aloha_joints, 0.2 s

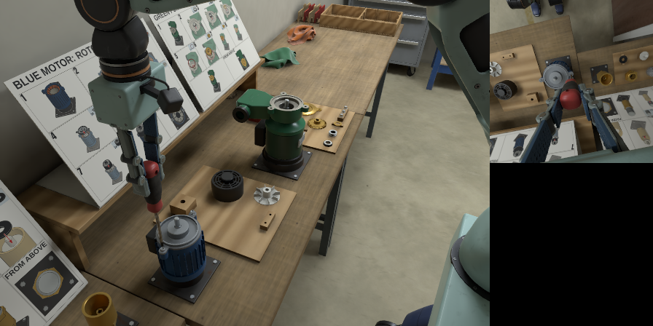R joints -15 33 10 72 -6 75 14, 563 205 320, 1 0 -100, -18 98 0, 31. Torso joints 380. Camera 167 527 719, 43 -67 -61, -84 -54 -1
[-0.264, 0.569, 0.169, 1.255, -0.097, 1.316, 0.252, 0.22, 0.380]

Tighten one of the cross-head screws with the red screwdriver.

[-0.198, 0.573, 0.272, 1.264, -0.150, 1.314, -0.228, 0.00, 0.380]
